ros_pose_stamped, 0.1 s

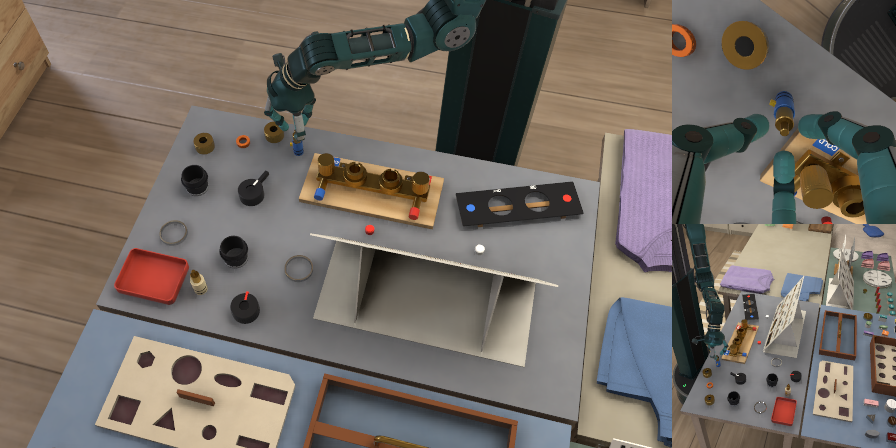R 340 -327 94, 0 0 -100, -23 97 0, 29, tips 0 -23 153, 20 11 152, -19 11 152. Base. Camera 1197 227 1321, -46 -25 -85, -43 90 -3
pose: {position: {x: 0.3399, y: -0.3267, z: 0.0935}, orientation: {x: -0.118, y: 0.993, z: 0.002, w: 0.000}}
gripper: {position: 0.0287}
thumb: {thumb_x: 0.0000, thumb_y: -0.0230, thumb_z: 0.1529}
index: {index_x: 0.0195, index_y: 0.0113, index_z: 0.1522}
middle: {middle_x: -0.0193, middle_y: 0.0112, middle_z: 0.1520}
base: {forward: 0.0000, left: 0.0000, turn_left: 0.000}

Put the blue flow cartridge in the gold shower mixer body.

pose: {position: {x: 0.3397, y: -0.3253, z: 0.0804}, orientation: {x: -0.118, y: 0.993, z: 0.002, w: 0.000}}
gripper: {position: 0.0288}
index: {index_x: 0.0195, index_y: 0.0117, index_z: 0.1521}
middle: {middle_x: -0.0199, middle_y: 0.0109, middle_z: 0.1519}
